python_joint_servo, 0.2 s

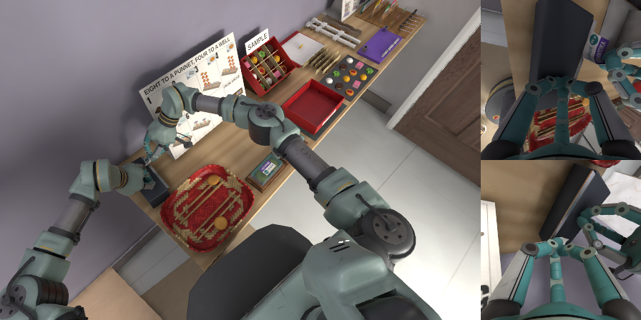R joints 84 11 -95 43 -79 78 87, 647 -2 99, -2 57 -82, -5 82 57, 1, tips 0 -5 145, -8 4 139, -9 -8 144. L joints 75 27 -80 83 -118 76 -10, 596 49 72, 18 -43 -88, 72 -56 42, 0, tips 0 8 147, 3 0 145, -7 0 146. Torso joints 299. Base. Camera 109 100 873, 38 -37 -85, -63 -77 5
right.servo_j([1.473, 0.200, -1.650, 0.754, -1.379, 1.370, 1.521])
right.gripper.move(0.001)
right.move_thumb(0.000, -0.005, 0.145)
right.move_index(-0.008, 0.004, 0.139)
right.move_middle(-0.009, -0.008, 0.144)
left.servo_j([1.305, 0.475, -1.398, 1.441, -2.056, 1.318, -0.168])
left.gripper.move(0.000)
left.move_thumb(0.000, 0.008, 0.147)
left.move_index(0.003, 0.000, 0.145)
left.move_middle(-0.007, 0.000, 0.146)
torso.move(0.299)
base.move(0.000, 0.000, 0.000)

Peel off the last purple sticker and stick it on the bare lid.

right.servo_j([1.472, 0.188, -1.651, 0.725, -1.376, 1.383, 1.501])
right.gripper.move(0.033)
right.move_thumb(0.000, 0.018, 0.128)
right.move_index(-0.023, -0.013, 0.121)
right.move_middle(0.026, -0.014, 0.117)
left.servo_j([1.278, 0.450, -1.411, 1.398, -2.069, 1.297, -0.175])
left.gripper.move(0.039)
left.move_thumb(0.000, -0.020, 0.128)
left.move_index(-0.028, 0.016, 0.117)
left.move_middle(0.028, 0.016, 0.116)
